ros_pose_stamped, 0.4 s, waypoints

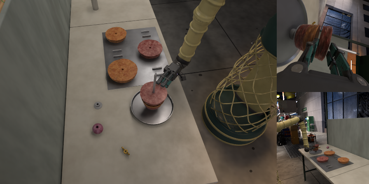R 814 -160 141, 92 39 -6, 5 2 100, 36. Base. Camera 1226 327 966, -28 -50 -82, -87 49 0
pose: {position: {x: 0.8142, y: -0.1599, z: 0.1412}, orientation: {x: 0.403, y: 0.605, z: 0.572, w: 0.380}}
gripper: {position: 0.0363}
base: {forward: 0.0000, left: 0.0000, turn_left: 0.000}

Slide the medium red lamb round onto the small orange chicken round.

pose: {position: {x: 0.7795, y: -0.1808, z: 0.1422}, orientation: {x: 0.406, y: 0.601, z: 0.573, w: 0.382}}
gripper: {position: 0.0536}
base: {forward: -0.0001, left: 0.0000, turn_left: 0.000}
